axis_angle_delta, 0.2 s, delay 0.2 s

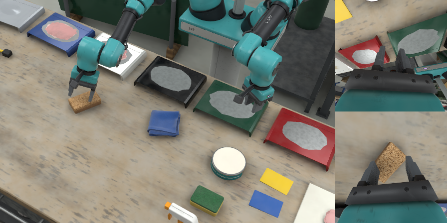R 911 -261 942, 34 -9 -94, 35 -91 21, 66. L 729 339 1056, 0 -1 -100, -51 -86 1, 30. Camera 1755 519 2131, -59 -29 -75, -48 87 4

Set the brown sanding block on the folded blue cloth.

right position: -0.3 0.1 -0.5; rotation: 0.32 0.02 -0.95 27.9; gripper: 8.5
left position: 0.0 0.0 0.0
